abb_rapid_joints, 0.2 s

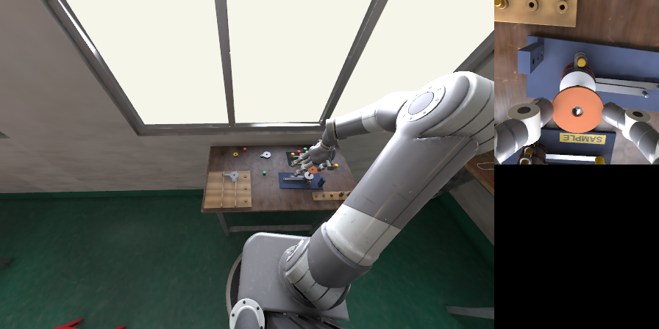R joints 38 31 27 113 -33 46 -109, 541 -133 885, 2 0 -100, -14 99 0, 48, tips 0 -35 175, 30 96 176, 0 36 177, -30 100 175. Torso joints 736. Base. Camera 13 164 1596, 59 6 -81, 10 -100 0
MoveAbsJ [38.0,30.8,26.8,113.1,-32.8,46.2,-108.6], vmax, fine, tool0;
g_MoveTo 47.6;
Set_thumb [0.0,-35.4,175.2];
Set_index [30.3,95.5,175.7];
Set_middle [0.0,35.5,177.4];
Set_ring [-30.3,99.6,174.8];
Set_torso [735.6];
Set_base [0.0,0.0,0.0];

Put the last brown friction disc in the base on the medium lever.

MoveAbsJ [36.9,31.2,25.8,113.1,-32.9,45.7,-105.8], vmax, fine, tool0;
g_MoveTo 33.0;
Set_thumb [0.0,-24.5,172.5];
Set_index [30.3,95.8,175.6];
Set_middle [0.0,18.8,173.6];
Set_ring [-30.3,99.5,174.9];
Set_base [0.2,0.0,0.0];
